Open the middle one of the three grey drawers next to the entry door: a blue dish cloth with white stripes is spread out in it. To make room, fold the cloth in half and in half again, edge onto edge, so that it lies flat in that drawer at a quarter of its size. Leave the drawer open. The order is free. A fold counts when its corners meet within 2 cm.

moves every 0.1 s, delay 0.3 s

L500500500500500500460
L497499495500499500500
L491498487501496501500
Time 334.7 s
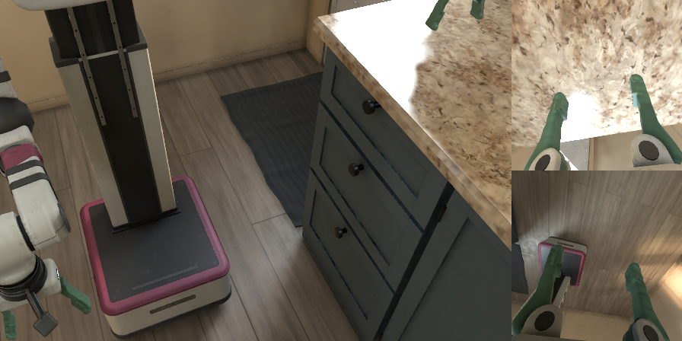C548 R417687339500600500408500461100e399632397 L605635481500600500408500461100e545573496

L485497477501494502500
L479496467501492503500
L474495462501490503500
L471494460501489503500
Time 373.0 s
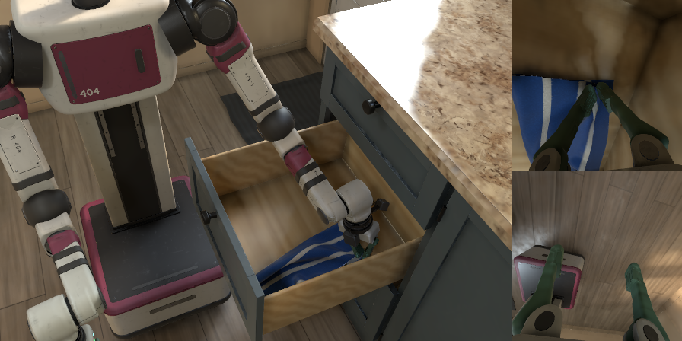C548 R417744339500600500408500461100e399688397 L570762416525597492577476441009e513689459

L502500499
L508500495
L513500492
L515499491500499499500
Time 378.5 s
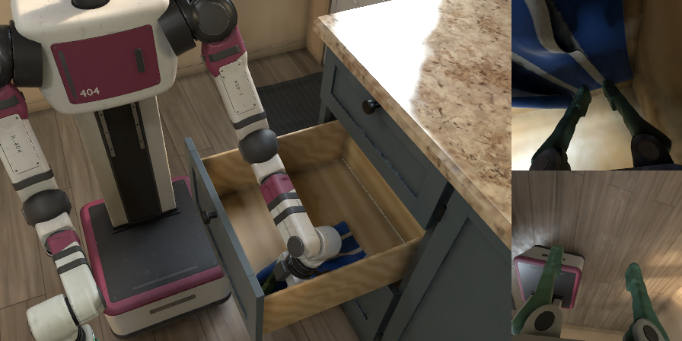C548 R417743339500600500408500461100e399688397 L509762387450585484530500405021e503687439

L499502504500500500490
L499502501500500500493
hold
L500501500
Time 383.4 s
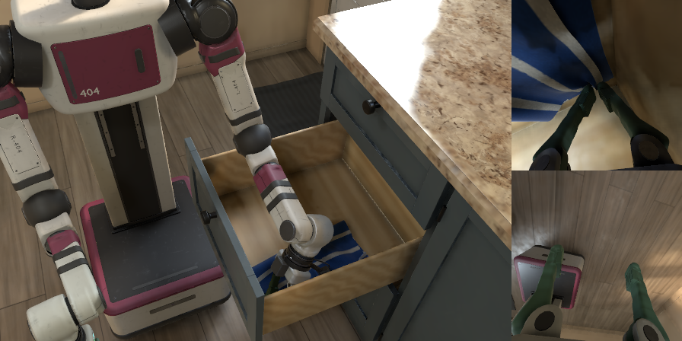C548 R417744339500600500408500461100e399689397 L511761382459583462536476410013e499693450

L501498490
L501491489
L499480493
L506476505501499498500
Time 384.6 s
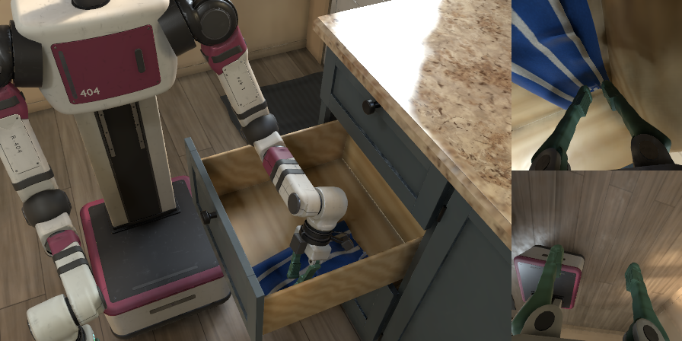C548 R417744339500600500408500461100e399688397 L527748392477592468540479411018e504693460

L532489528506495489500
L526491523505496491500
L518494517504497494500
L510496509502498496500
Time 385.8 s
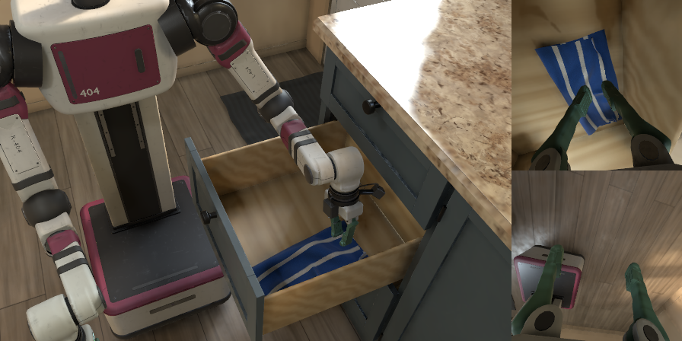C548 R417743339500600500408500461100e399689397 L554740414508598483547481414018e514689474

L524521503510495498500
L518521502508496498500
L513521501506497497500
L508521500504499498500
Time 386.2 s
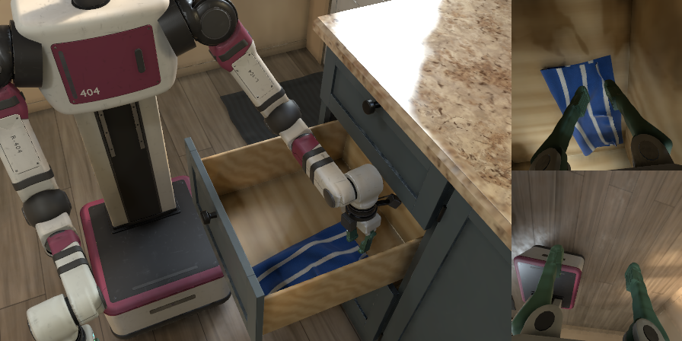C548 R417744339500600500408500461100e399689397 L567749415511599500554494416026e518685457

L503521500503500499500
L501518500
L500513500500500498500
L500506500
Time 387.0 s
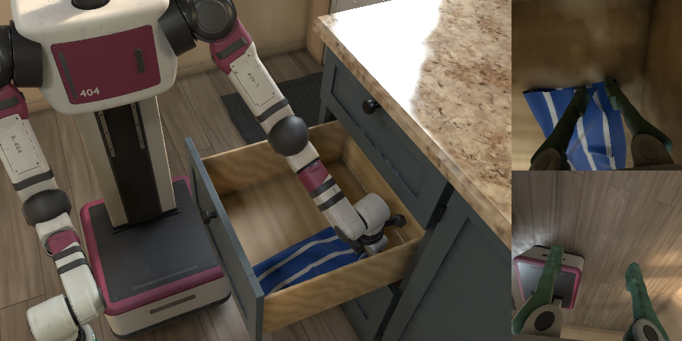C548 R417744339500600500408500461100e399688397 L572763416514598510557500418026e518677438

L500500500500500500490
hold
L500500500500500500490
L500500500500500500484
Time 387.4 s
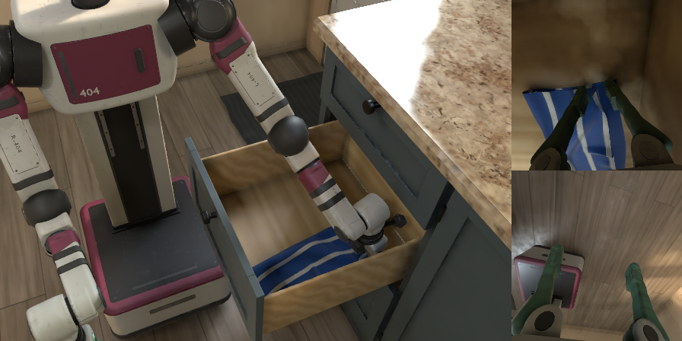C548 R417744339500600500408500461100e399688397 L572763416514598510557500418025e518677437

hold
hold
hold
hold
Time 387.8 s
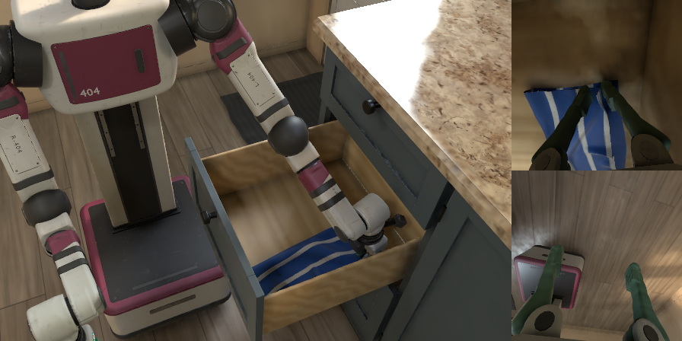C548 R417744339500600500408500461100e399688397 L572763416514598510557500418015e518677437

hold
hold
hold
hold
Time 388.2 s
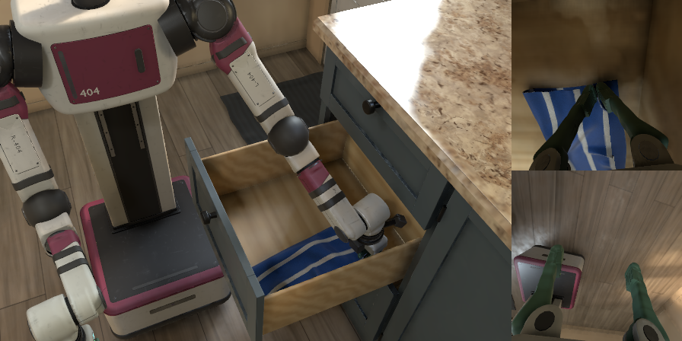C548 R417744339500600500408500461100e399688397 L572763416514598510557500418001e518677437

hold
hold
hold
L502499498499500498500
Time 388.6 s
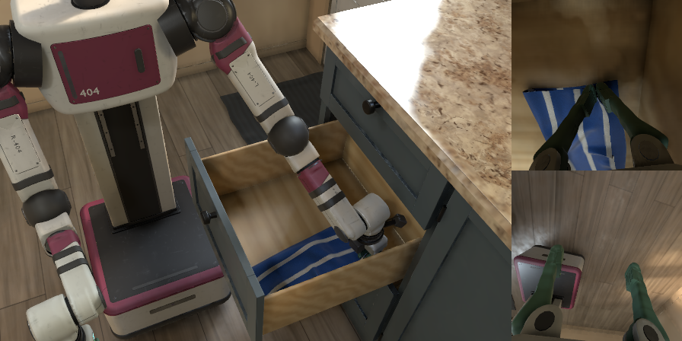C548 R417744339500600500408500461100e399688397 L572763416514598510557500418001e518677437

L503497497496500496500
L504497497493501495500
L505498497491501494500
L504499496489501494500
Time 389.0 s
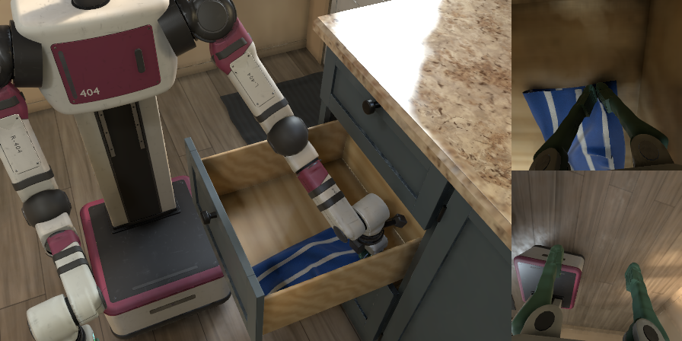C548 R417744339500600500408500461100e399688397 L572763415516598509557498418001e518678438

L503500497489501496500
L502501498491501497500
L502501499494501498500
hold
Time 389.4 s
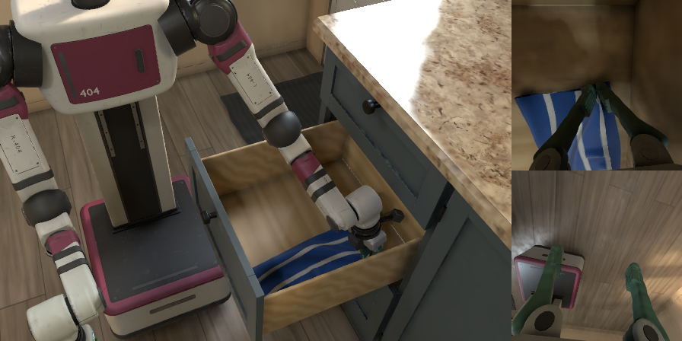C548 R417744339500600500408500461100e399688397 L574762414524597494555481419001e516685451

L500500499499500500500
hold
hold
L500501501
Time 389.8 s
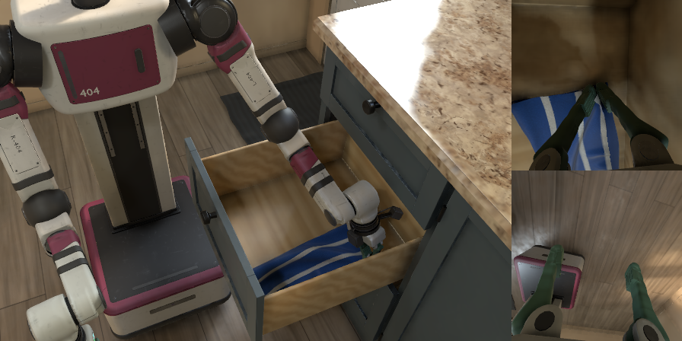C548 R417744339500600500408500461100e399688397 L575762414526596487554474420001e515687456

L500501500500500500517
L500500500
hold
hold
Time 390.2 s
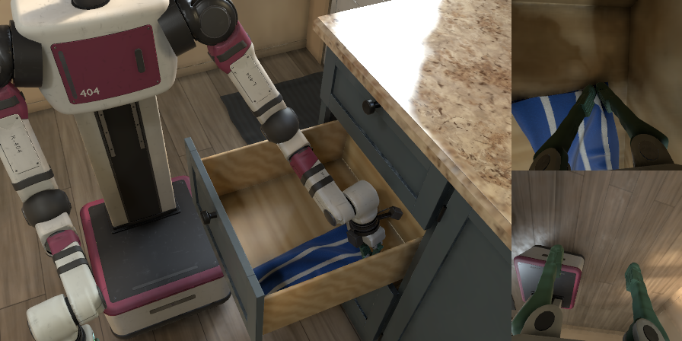C548 R417744339500600500408500461100e399689397 L574762414526596487554474420001e515687456

hold
hold
hold
hold
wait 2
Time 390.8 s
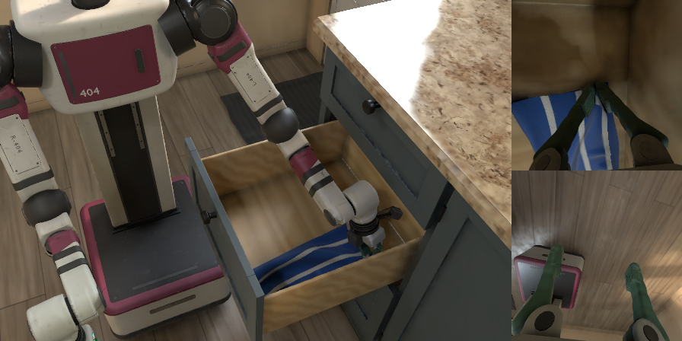C548 R417744339500600500408500461100e399689397 L574762414526596487554474420003e515687456

L500500500
L503501496
L506501490
L508499485
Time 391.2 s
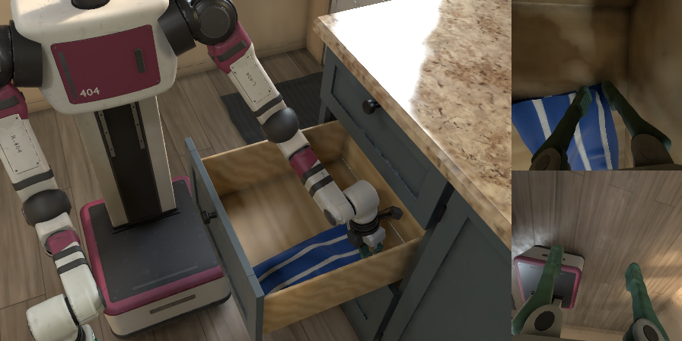C548 R417744339500600500408500461100e399688397 L574762414526596487554474420018e515687456

L509496485500500499500
L507487489
L504476495
L493475500501502501500
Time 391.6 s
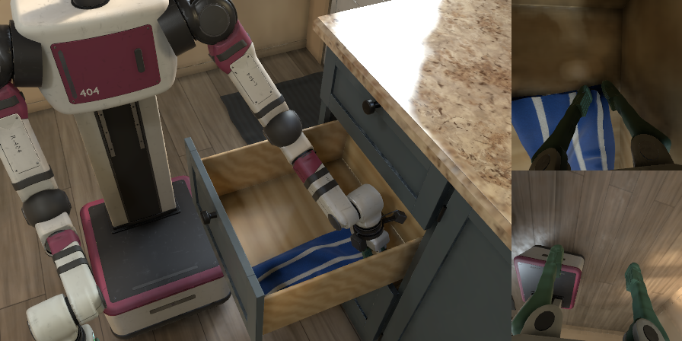C548 R417743339500600500408500461100e399688397 L577762410526596487554474420018e517684450

L481481501501506504500
L472484501500510506500
L466483502499512507500
L460481504499513508500
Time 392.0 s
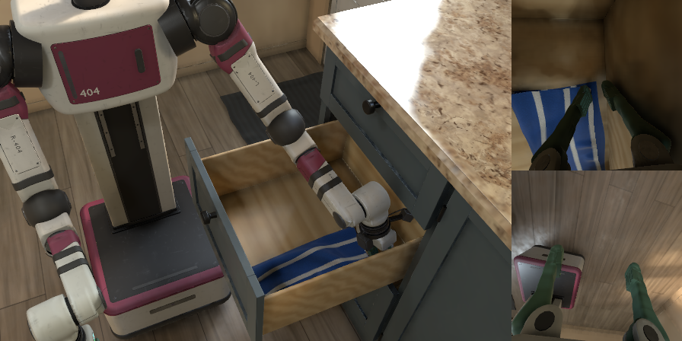C548 R417744339500600500408500461100e399688397 L576753407525596487552475418018e517685455

L457479504498514509500
L456478504498515509500
L455478505497515508500
L457479505497514508500
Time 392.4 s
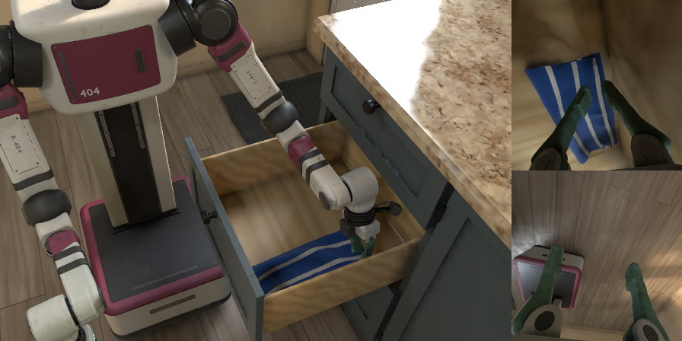C548 R417744339500600500408500461100e399688397 L560745408513598482539478410018e514689467

L462481504497513507500
L472486503498510506500
L480490502499507505500
L489495501
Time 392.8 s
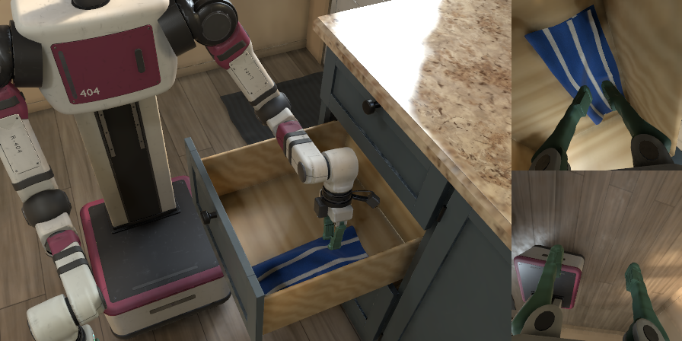C548 R417744339500600500408500461100e399688397 L542735410499597477522478405018e511691476

hold
hold
hold
L500501500500503499540
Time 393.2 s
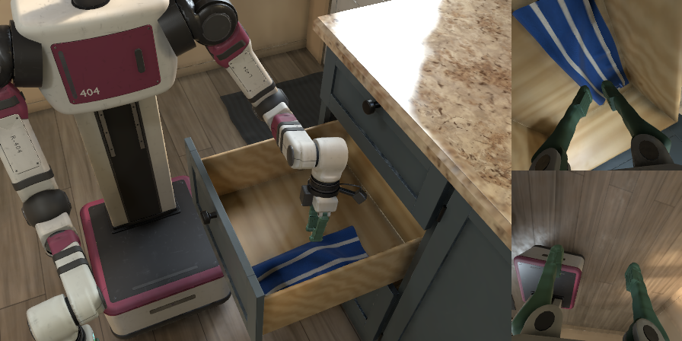C548 R417744339500600500408500461100e399688397 L535732411493597476515477404018e510691478

L499502501500506498540
L499504501500510497540
L499505502500513496540
L499506502501515495540
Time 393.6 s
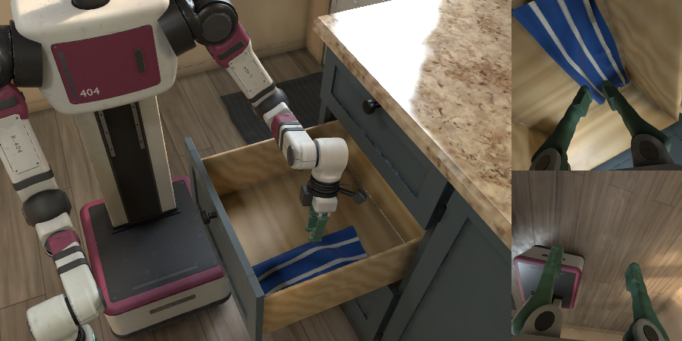C548 R417744339500600500408500461100e399688397 L535732411492597476513477404018e510691478

L499507502501516495540
L499507502501517495540
L499507502501517495536
L499507502501516495500
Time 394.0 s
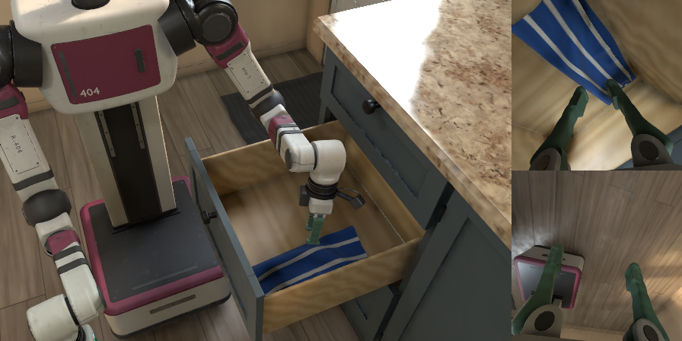C548 R417744339500600500408500461100e399688397 L535734412494597478494477403035e508692477

L499508502501516495500
L499509502502516495500
L499509502502516495500
L499509502501516495500
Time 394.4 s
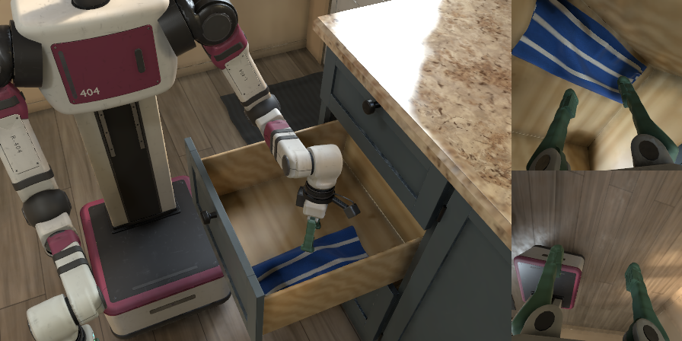C548 R417744339500600500408500461100e399688397 L534738413496598481465480409076e504694475

L499509502501516495500
L499510502502516495500
L499511502502516495500
L499512502501516495500
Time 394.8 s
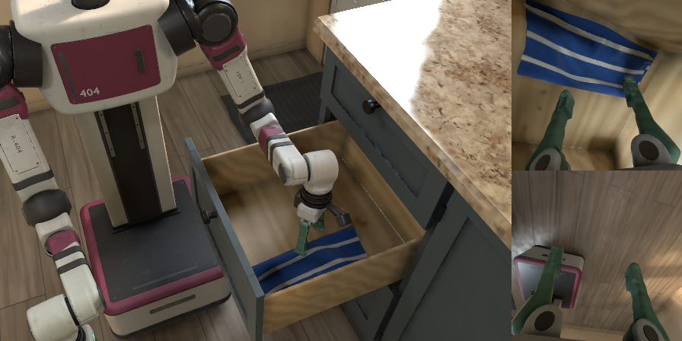C548 R417744339500600500408500461100e399688397 L534742414499599483442486420080e500695474

L499513502501516495500
L499516502502516495500
L500519502502514495500
L500522501500510495500
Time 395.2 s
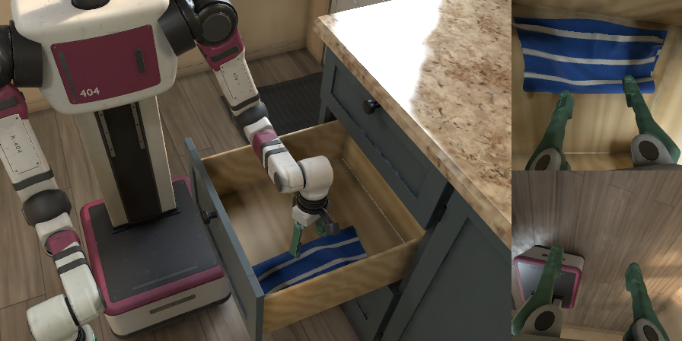C548 R417744339500600500408500461100e399688397 L533747415502599485423492437080e497696473

L500523501499506496500
L499520501
L500515500499500499500
L500508500
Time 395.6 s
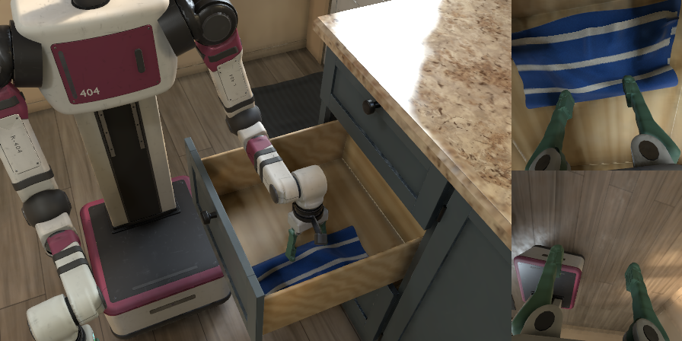C548 R417744339500600500408500461100e399688397 L533754415506599486413499451080e493697472

hold
hold
hold
hold
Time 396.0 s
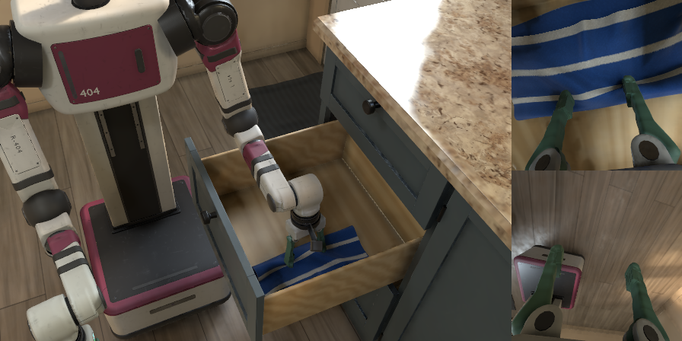C548 R417744339500600500408500461100e399688397 L533761415507599485412500453080e492697471

L500503500
L500505500
L500505500
L500506500
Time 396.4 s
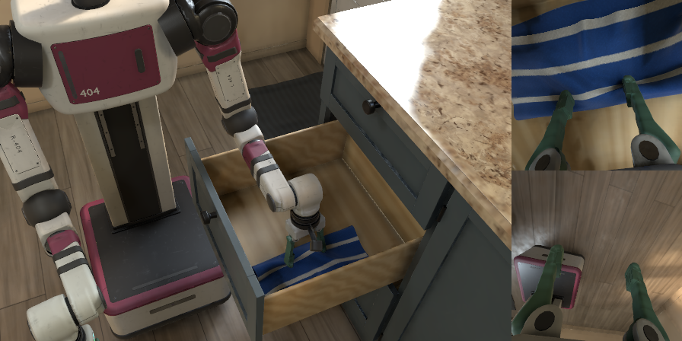C548 R417744339500600500408500461100e399688397 L533761416508599485412500453080e492697471

L500506500
L500500500
hold
hold
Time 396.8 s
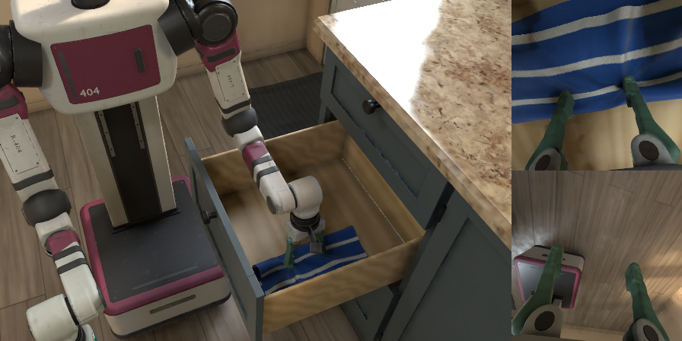C548 R417743339500600500408500461100e399688397 L533763415508599485412500453080e492697471

hold
hold
hold
L500501500
L499502501
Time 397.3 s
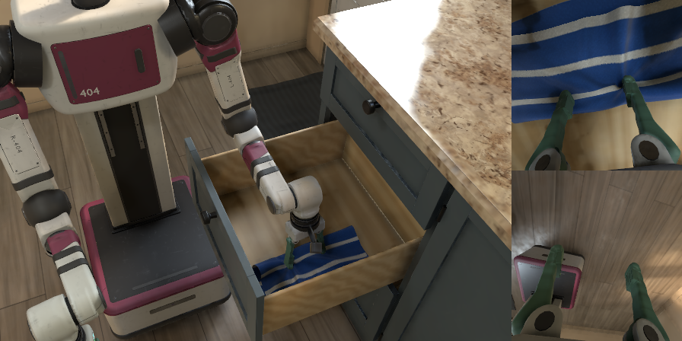C548 R417744339500600500408500461100e399689397 L533763415508599485412500453080e492697471

L498502504
L497502510
L495502517
L494502522
L492502525
